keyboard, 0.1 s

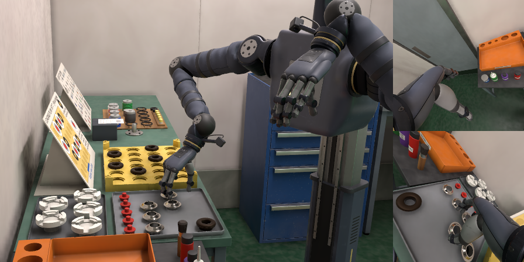R -33 629 1476, 0 100 0, -78 0 -63, 65, tips 14 7 124, 24 87 125, 6 87 125, -10 40 66, -21 39 59. L 208 251 1001, 0 100 0, 76 0 65, 96, tips 15 12 123, 21 -106 124, 4 -106 125, -13 -107 122, -28 -104 102. Base. Camera 1524, 1 28 96, 100 -3 0

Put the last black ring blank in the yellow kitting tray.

R> d15 f1 s19 q2
